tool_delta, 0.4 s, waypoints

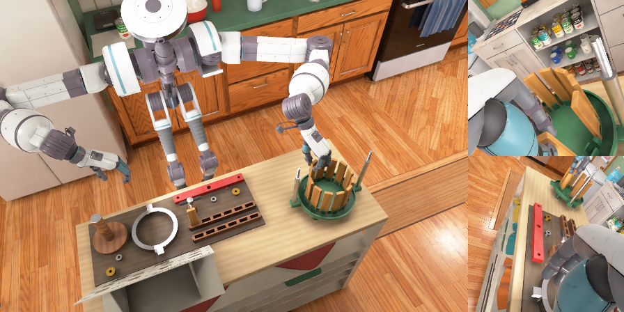R -520 1048 763, 0 100 0, 100 0 0, 60, tips 21 18 153, 30 98 155, 6 98 154. L 249 1071 806, 1 100 0, -73 1 68, 7, tips 21 -43 153, 30 -70 155, 6 -71 155. Base. Camera 1252, -4 78 63, 100 6 0

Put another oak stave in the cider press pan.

R500500500t500500500i500500500m500500500 L501501515500500500493t501486496i499510496m500503499 B500500500
